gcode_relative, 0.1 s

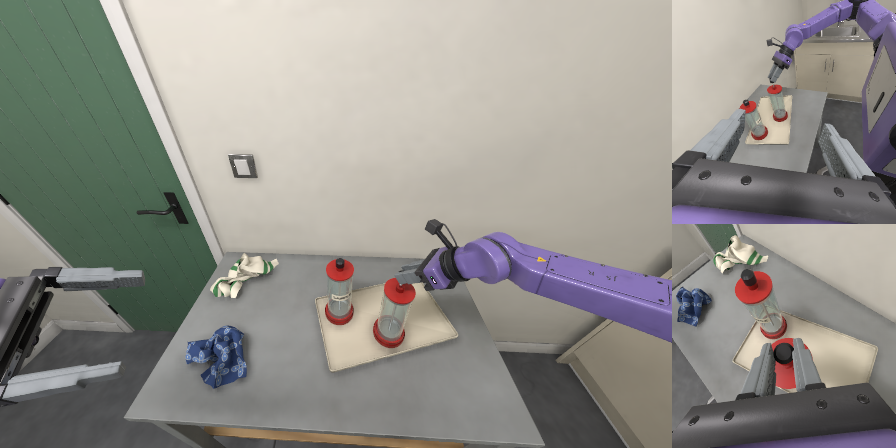R 532 -149 286, 43 54 -73, 78 -63 0, 25. L 272 262 479, 40 -85 -36, -91 -30 -30, 94. Base. Camera 136 4 730, 80 4 -60, 5 -100 0

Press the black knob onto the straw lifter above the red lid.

T1 G91 G1 X-0.1 Y0.4 Z-0.3 A0.0 B0.0 C0.0 S0.0
